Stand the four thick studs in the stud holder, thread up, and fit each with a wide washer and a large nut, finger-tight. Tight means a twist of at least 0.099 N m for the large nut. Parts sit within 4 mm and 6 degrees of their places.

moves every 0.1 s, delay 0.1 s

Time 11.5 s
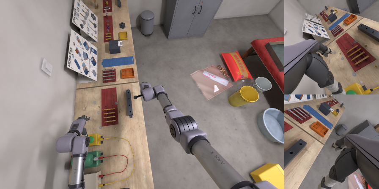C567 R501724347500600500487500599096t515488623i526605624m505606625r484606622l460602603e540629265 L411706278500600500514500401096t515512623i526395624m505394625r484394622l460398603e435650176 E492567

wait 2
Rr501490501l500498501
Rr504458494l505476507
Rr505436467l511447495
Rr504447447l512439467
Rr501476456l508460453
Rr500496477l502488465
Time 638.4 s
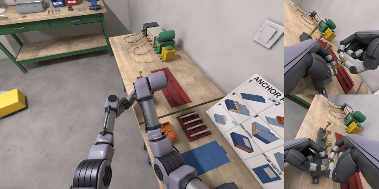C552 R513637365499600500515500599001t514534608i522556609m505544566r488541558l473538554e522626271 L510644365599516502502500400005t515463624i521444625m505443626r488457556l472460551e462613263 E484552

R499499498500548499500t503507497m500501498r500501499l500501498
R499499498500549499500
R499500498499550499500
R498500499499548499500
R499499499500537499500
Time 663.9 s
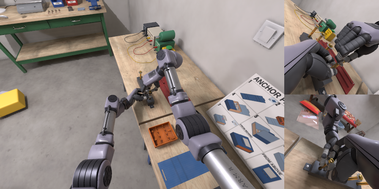C552 R511637366500600500402500482004t515532609i522558610m505543574r489540566l473538560e543602296 L511644365599516502502500400004t515463624i521444625m505443625r488457556l472460551e462613262 E484552

Rt501500499i500498499
Rt501503497i500496497m500500498r500501498l500500498
Rt501506496i499494495m500500497r500500497
Rt501508497i499493496m500500497l500500497
R500500500500502500500t501508497i499492496m500500497r500500497
R501500500500516500500m500500497r500500497l500500498
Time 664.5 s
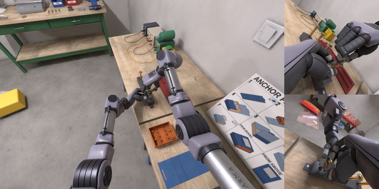C552 R511637366500600500402500482001t515534607i522556609m505544571r489540563l473538557e543602296 L511644365599516502502500400004t515463624i521444625m505443625r488457556l472460551e462613262 E484552

R502500500500535500500m500500497l500500498
R502500498500546500500m500500497r500500497l500500498
R501501498500550500500m500500497l500500498
R501501499500551500500
R501500499500552500500m500500497r500501498l500501498
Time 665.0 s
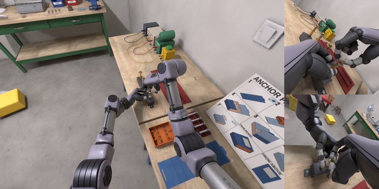C552 R511637366500600500411500545001t514534608i522556609m505544567r489540559l473538554e542621285 L511644365599516502502500400004t515463624i521444625m505443625r488457556l472460551e462613263 E484552

R501500498500553500500
R500500498500551499500
R500500498500553499500m500501498r500501498l500501499
R499501497500553499500
R499501497500551498500
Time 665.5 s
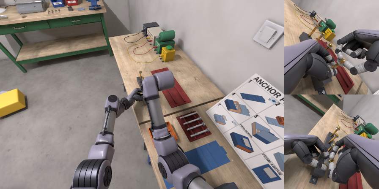C552 R512637365499600500489500599000t514534608i522556609m505544564r488541557l473539552e526627271 L511644365599516502502500400004t515463624i521444625m505443625r488457556l472460551e462613262 E484552

R498500497499551498500r500501500l500501499
R497500497499552499500
R497501498499552499500
R497501498499550499500
R497501498499547499500
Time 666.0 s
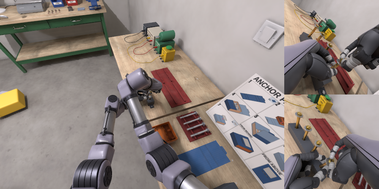C552 R512637365499600500577501564001t514535607i522557609m505545563r488543556l472540551e516616275 L511644365599516502502500400004t515463624i521445625m505443625r488457556l472460551e462613262 E484552

R498500498499539499500
R499500498499521499500
hold
hold
hold
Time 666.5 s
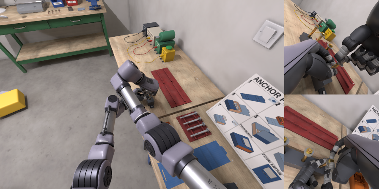C552 R511637364500600501599500514001t515535608i522557609m505545563r488543556l472540551e515599285 L511644365599516502502500400004t515463624i521445625m505443625r488457556l472460551e462613262 E484552

Rt502504499i500494497
Rt500501500i500499500
Rt500499500i500501500
hold
Rt500499499i500501499
Rt500498500
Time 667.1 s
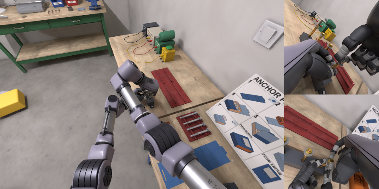C552 R511637364500600500599500515003t514534608i522559610m505545563r488543556l472540551e515599285 L511644365599516502502500400004t515463624i521445625m505443625r488457556l472460551e462613262 E484552

Rt500496500i500504500
Rt501494501i501507500m500499505r500498504l500499503
Rt501496501i501508500m500499506r500499505l500499504
Ri501504500m500500506r500499505l500499504
Ri500501500m500500506r500499506l500499505
Ri500498500m500500506
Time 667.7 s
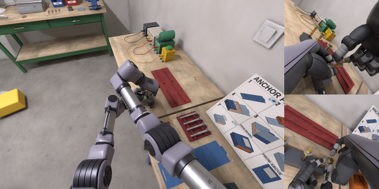C552 R511637364500600500599500515012t515528608i523567610m505544568r488541561l473539555e515599285 L511644366599516502502500400004t515463624i521445625m505443625r488457556l472460551e462613262 E484552

R500500500500493500500r500499504l500499504
R500500500500475500500
R501501499500460500500
R502501498500455500500
R502500500500453500500
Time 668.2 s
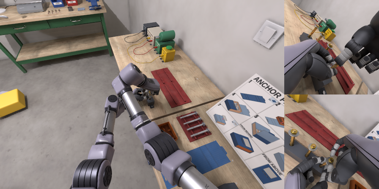C552 R511637364500600500588500547011t515528609i523565610m505544574r489540566l473538560e515611278 L511644365599516502502500400004t515463624i521444625m505443625r488457556l472460551e462613262 E484552

R500500501500453500500
R500501501501453500500
R501500501501453500500
R501500501500453500500
R500500502500452500500
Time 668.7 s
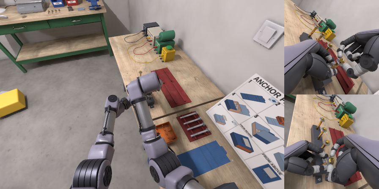C552 R512637365500600500519500598011t515528609i523565610m505544574r489540566l473538560e521625270 L511644365599516502502500400004t515463624i521444625m505443625r488457556l472460551e462613263 E484552

R500501502500453500500
R500500501499454500500
R499500501499453501500
R499500502499452501500
R499500502499452501500
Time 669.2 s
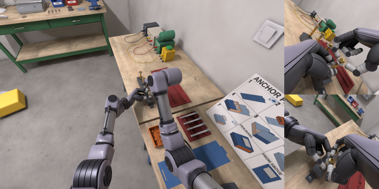C552 R511637366501600501435500576011t515528609i523565610m505544574r489540566l473538560e536626278 L511644366599516502502500400004t515463624i521444625m505443625r488457556l472460551e462613262 E484552

R498500501499453501500
R499499500499453501500
R499499500499457501500
R499500500499460500500
R498500499499474500500
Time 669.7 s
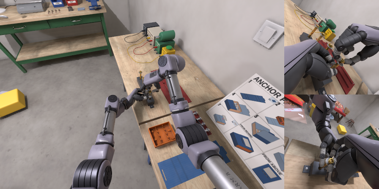C552 R511637366500600501400500499011t515528609i523565610m505544574r489540566l473538560e543609293 L511644366599516502502500400004t515463624i521444625m505443625r488457556l472460551e462613262 E484552

hold
R500500499500498500500
hold
hold
Ri500499500
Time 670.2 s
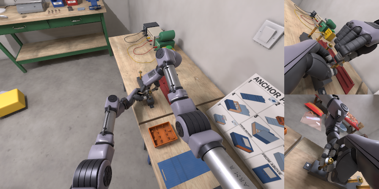C552 R510637366500600501403500475011t515528609i523565610m505544574r489540566l473538560e542599297 L511644366599516502502500400004t515463624i521444625m505443625r488457556l472460551e462613262 E484552

Rt500504500i499496500
Ri499495500
Rt500504500i499495500
Rt500503500i499495500
Ri499495500
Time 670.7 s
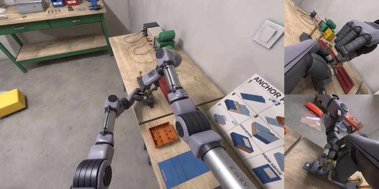C552 R510637366500600500403500475005t515531609i522560610m505544574r489540566l473538560e542599297 L511644366599516502502500400004t515463624i521444625m505443625r488457556l472460551e462613262 E484552

Rt500503500i500497500
Rt500499499i500499499
Rt501502498i500497498r500500499l500500499
Rt501505497i500494496m500500497r500500497l500500497
R500500499500501500500t501508497i499492496
R500500500500514500500t501507497m500500497r500500497
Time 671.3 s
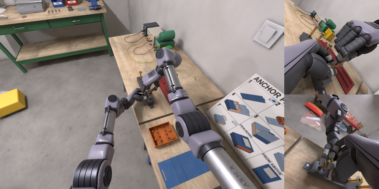C552 R510637366500600500403500476002t516534608i522557609m505544573r489540564l473538558e542599297 L511644366599516502502500400004t515463624i521444625m505443625r488457556l472460551e462613262 E484552

R501500500500531500500t501507497i499492496m500500497r500500497l500500498
R502500499500541500500i499491496m500500497l500500498
R501500498500546500500m500500497r500500497l500500498
R501500498500551501500m500500497r500501497l500500498
R501501498500552501500
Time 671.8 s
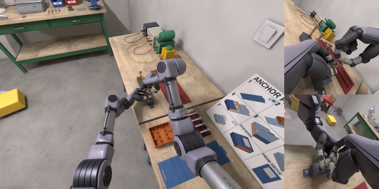C552 R511637366500600500409500541001t514534608i522555610m505544568r489540560l473538555e543618287 L511644365599516502502500400004t515463624i521444625m505443625r488457556l472460551e462613263 E484552

R501501498500554500500t503508497m500500497r500501497l500501498
R500501498500553499500
R500501497500552499500t503507497m500500497r500501498l500501498
R500501497500554499500
R499501497499553499500
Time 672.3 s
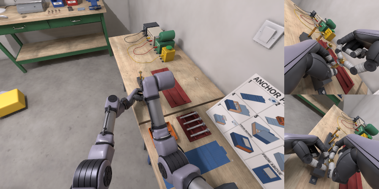C552 R512637365499600500487499599000t514535608i522556610m505544564r488542556l473539552e528628272 L511644365599516502502500400004t515463624i521445625m505443625r488457556l472460551e462613262 E484552

R498501496499553499500i499492495m500501499r500501500l500501499
R497501496499553498500
R497501497499552498500 Lm500508497
R496501497500552499500
R496501497500550499500
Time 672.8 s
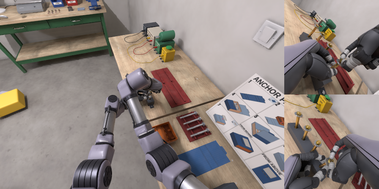C552 R512637364499600500577500563001t515535608i522557610m505545563r488543556l472540551e516618274 L511644365599516502502500400004t515463624i521445625m505443625r488457556l472460551e462613262 E484552

R497501497499545499500
R498500497498528499500
hold
R498500498499502500500
R498500498
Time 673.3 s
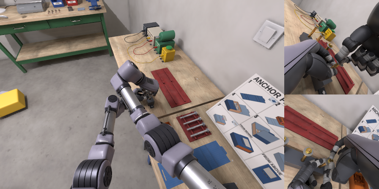C552 R511637364500600501599499515001t515535608i522557610m505545563r488543556l472540551e515600284 L511644365599516502502500400004t515463624i521445625m505443626r488457556l472460551e462613262 E484552

hold
Rt501505498i499492496
Rt501502499i500497498
R498500498499499500500t500499500i500501500
hold
Rt500499500
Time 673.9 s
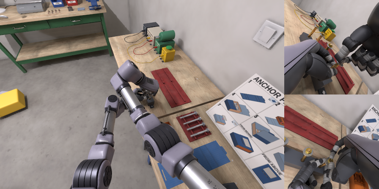C552 R511637364500600501599500514002t515534608i522558610m505545563r488543556l472540551e515600284 L511644365599516502502500400004t515463624i521445625m505443626r488457556l472460551e462613262 E484552

Rt500498500i500500499
Rt500497500i500502499
Rt500493500i501507499m500499503r500499502l500499502
Rt500495500i501507499m500499507r500499505l500499504
Rm500498507r500499505l501498506
R500500500500498500500i500501500m500499507r500499505l500498505
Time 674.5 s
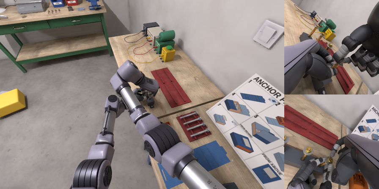C552 R511637364500600500599500515011t515528608i523565609m505544565r488542558l473539553e515600284 L511644366599516502502500400004t515463624i521445625m505443626r488457556l472460551e462613262 E484552

R500501501500482500500t500500501i500499501m500500505r500499505l500499504
R501501501500463500500m500501504r500499504l500500503
R502501499500453500500r500499503
R502501500500449500500
R501500501500448500500 Lt502483494m500510496
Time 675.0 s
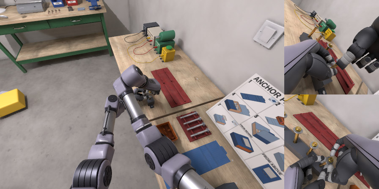C552 R511637364500600500582500557012t515528609i523566610m505544574r489540565l473538559e515614276 L511644365599516502502500400004t515462624i521444625m505443626r488457556l472460551e462613262 E484552

R501500501501449500500
R501500501501447500500
R500500501500448500500
R500500502500447500500
R499500502500447500500
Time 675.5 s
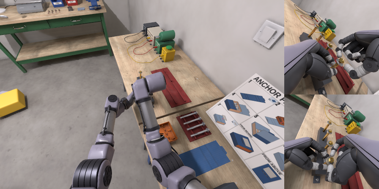C552 R512637365500600500498500600012t515528609i523565610m505544574r489540566l473538559e524627271 L511644366599516502502500400004t515462624i521444625m505443626r488457556l472460551e462613263 E484552

R499500502500448501500
R499500502499448501500
R499500501499447501500
R499500501499448501500
R499500501499448501500
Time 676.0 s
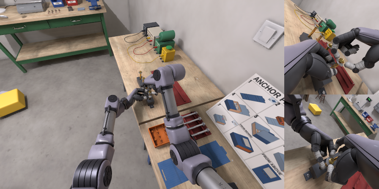C552 R511637366501600501415500553012t515528609i523565610m505544574r489540566l473538560e540623283 L511644366599516502502500400004t515462624i521445625m505443626r488457556l472460551e462613262 E484552

R498500500499450500500
R499499499499464501500
R499498499499483501500
hold
hold
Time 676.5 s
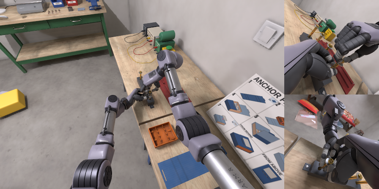C552 R511637366499600500401500483012t515528609i523565610m505544574r489540566l473538560e543603295 L511644366599516502502500400004t515463624i521445625m505443626r488457556l472460551e462613262 E484552

Ri500499500
Rt501503500i500496500
Rt500504500i499495500
Rt500504500i499495500
Rt500503500i500494500
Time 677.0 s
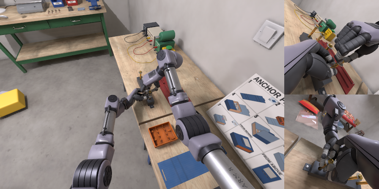C552 R510637366500600500401500483007t515531609i522561610m505544574r489540566l473538560e543603296 L511644366599516502502500400004t515462624i521445625m505443626r488457556l472460551e462613262 E484552

Rt500502500i499494500
Rt500502500i499494500
Rt500499499i500499499
Rt501502498i500497497m500500499r500500499l500500499
Rt501506497i499494495m500500497r500500497l500500497
Rt501508496i499492495
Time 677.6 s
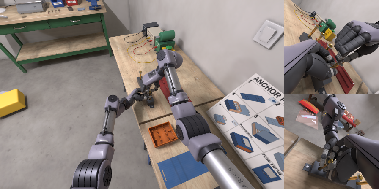C552 R510637366500600500401500483003t515532608i522557610m505544574r489540565l473538559e543603296 L511644366599516502502500400004t515462624i521445625m505443626r488457556l472460551e462613262 E484552

R501501500500513500500t501507497m500500497r500500497
R501501500500534500500t501508497i499491496m500500497r500500497l500500498
R502501498500547500500m500500497l500500498
R501501498500550500500m500500497r500500497l500500498
R501501499500552500500m500500497r500501497l500500498 Li500509497m500511495
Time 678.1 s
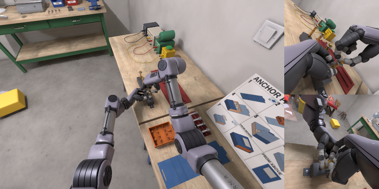C552 R511637366500600500406500534002t515533608i522556610m505544569r489540561l473538555e543616288 L511644365599516502502500400004t514462624i521445625m505443626r488457556l472460551e462613263 E484552

R501501498500552500500
R501502497500552500500m500500497r500501498l500501498
R500502497500553499500
R500502496500552499500i499491495m500500497r500501498l500501498
R500502495500551499500
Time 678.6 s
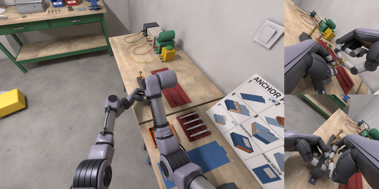C552 R512637365499600500478500597001t514534608i522556610m505544564r488541557l473538553e529628273 L511644365599516502502500400004t514463624i521445625m505444626r488457556l472460551e462613262 E484552

R499502495499552499500
R498501497499552499500i499490495m500501499r500501499l500501499
R497501497500551498500
R497501497500553498500
R497501497500551499500
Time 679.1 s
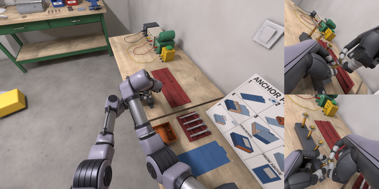C552 R512639363499600500567500574000t514535607i522557610m505545562r488543555l472540551e519622271 L512646364599516503503500400004t514463625i521446625m505444626r488457556l472460551e464615261 E484552

R496501497500548500500
R497501497499540500500
R497501497499522499500
R498501497499507499500
Rt502506498i499489493l500501500
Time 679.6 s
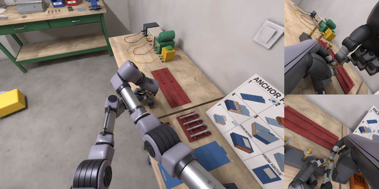C552 R512639363501600501599499516001t515535607i522557611m505545562r488543555l472540551e516602283 L511646364599516503503500400003t514463625i521446625m505444626r488457556l472460551e464615260 E484552

hold
Rt501504499i499493496
Rt500501499i500498499l500499500
Rt500499500i500501500
hold
Rt500499500i500501500
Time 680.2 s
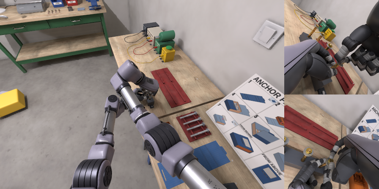C552 R512639363500600500599500516002t515534607i522558611m505545562r488543555l472540551e516601284 L511646364599516503503500400003t514463624i521446625m505444626r488457556l472460551e464615261 E484552

Rt500498500
Rt500496500i500503500 Lt503482493i500507497m500510494
Rt500493501i501508499m500499504r500498504l500499503
Ri501508498m500499506r500499505l501498505
Rt500497501i500505499m500501507r500499505l501498505
Ri500500499m500500506r500499506l500499505
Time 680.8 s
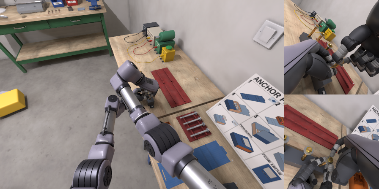C552 R511638364500600500599500515012t515528608i523566610m505544566r488541558l473538553e515599285 L511644366599516502502500400003t515462624i521445625m505443626r488457556l472460551e462613262 E484552

Ri500498500m500500505r500499505l500500504
R499500500500494500500m500499504r500499504
R500500500500477500500r500500502
R501501500500462500500m500500502
R502501499500456500500m500500501r500500501
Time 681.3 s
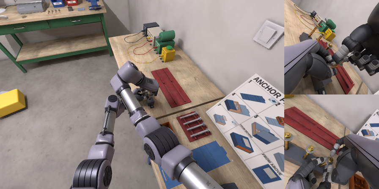C552 R511637364500600500595500530012t515527609i523565609m505544573r489540565l473537559e515605281 L511644366599516502502500400003t515462624i521445625m505444625r488457556l472460551e462613262 E484552

R501500500500454500500
R500500501500452500500
R500500501500453500500
R500500501501454500500
R500500501501452500500
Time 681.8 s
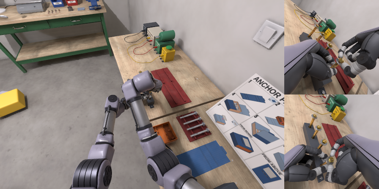C552 R511637364500600499539500592012t515527609i523565609m505544574r489540566l473538559e518623270 L511644366599516502502500400003t515462624i521445625m505443626r488457556l472460551e462613263 E484552

R499501501500453500500
R499500502499454501500
R499500501499452501500
R499500501500452501500
R499500501500452501500
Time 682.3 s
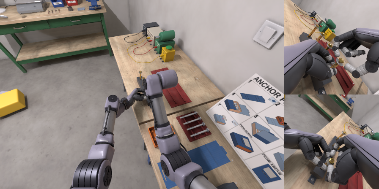C552 R511637365501600500452500588012t515527609i523565609m505544574r489540566l473538559e532627275 L511644366599516502502500400003t515462624i521445625m505443626r488457556l472460551e462613262 E484552

R499500501499453500500
R498500501499453500500
R498500501498453501500
R499500501498455501500
R499499500499458501500
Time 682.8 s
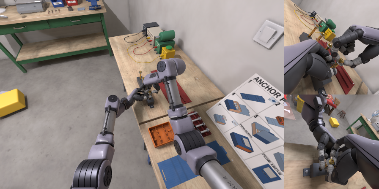C552 R510638366501600501402500518012t515527609i523565609m505544574r489540566l473538559e543615289 L511644366599516502502500400003t515462624i521445625m505443626r488457556l472460551e462613262 E484552

R499499499500473501500
R499499499500490500500
hold
R499500499 Lt503484495
hold
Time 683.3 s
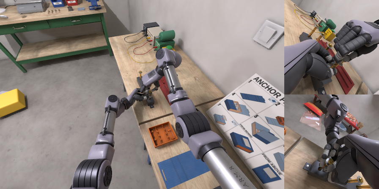C552 R510637366500600500403500476012t515527609i523565609m505544574r489540566l473538559e542600297 L511644366599516502502500400003t515462624i521445625m505443626r488457556l472460551e462613262 E484552

Rt501501500i500499500
Rt501505500i500495500
hold
Rt500504500i500495500
Ri500495500
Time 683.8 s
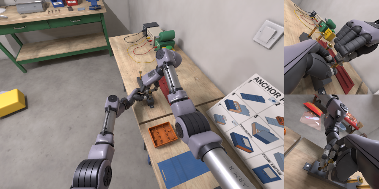C552 R510637366500600500403500477006t516531609i522561609m505544574r489540566l473538559e542600297 L511644366599516502502500400003t515462624i521445625m505443626r488457556l472460551e462613262 E484552

Rt500497499i500495500
Ri500495500
Rt500497500i500495500
Rt500504499i500498498
Rt501508498i500496497m500500497r500500497l500500498
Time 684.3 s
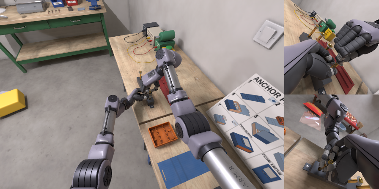C552 R510637366500600500403500477006t516529608i522555610m505544574r489540566l473538559e542600297 L511644366599516502502500400003t515462624i521445625m505443626r488457556l472460551e462613262 E484552

Rt501510496i500494495
Rt501505499i500496498m500500497r500500497l500500497
R500500500500503500500t500502500i500498499m500500497r500500497
R500501500500518500500m500500497l500500498
R501501500500535500500i500497498m500500497r500500497l500500498
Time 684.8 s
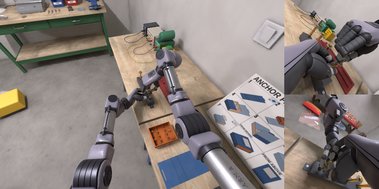C552 R510637366500600500402500482002t516533608i522556609m505544570r489540562l473538556e542601296 L511644366599516502502500400003t515462624i521445625m505443626r488457556l472460551e462613262 E484552

R501502499500546500500m500500497r500500497l500500498
R501502499500551500500t501503498i500495497m500500497l500501498
R501501499500552501500t501504498m500500497r500501498l500501498
R501501498500553500500t501505498i499494497m500500497r500501498
R501501498500553500500i499493496l500501498
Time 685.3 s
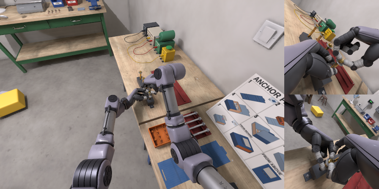C552 R511637366500600500425500566002t515533608i522556609m505544565r488541558l473538553e540623282 L511644365599516502502500400003t515462624i521445625m505443626r488457556l472460551e462613262 E484552

R500501498500554500500t501506498m500501498r500501498
R500501497500553499500l500501499
R500501497500552499500t501508497i499491495r500501499l500501499
R499501497500553499500t502507497r500501500
R498501497499553499500i499491496r500501500
